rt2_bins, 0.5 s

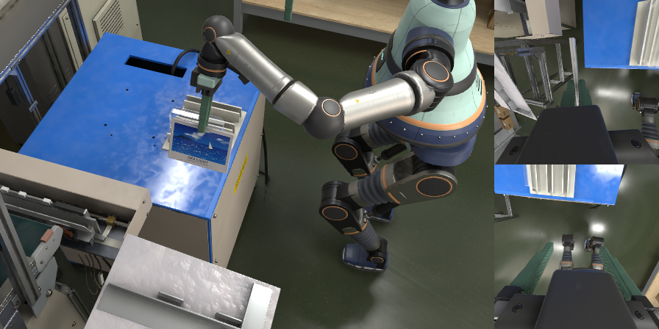R 403 81 414, 0 0 -100, 0 -100 0, 80. L 523 429 289, 5 37 -93, 3 -93 -37, 6. Camera 242 1137 1172, 14 -58 -81, -96 -28 4

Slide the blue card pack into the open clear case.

0 128 128 128 128 128 128 0 156 73 120 90 134 126 255
